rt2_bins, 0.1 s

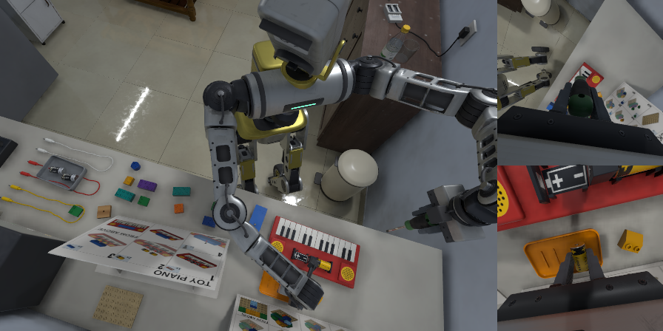R 574 -121 26, 0 0 -100, 55 83 0, 24. L 488 177 352, 0 0 -100, 98 -18 -1, 33. Base. Camera 478 -294 937, -37 16 -92, 27 96 6

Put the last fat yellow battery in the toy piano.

0 128 128 141 128 128 128 254 128 128 128 128 128 128 203 128 128 128
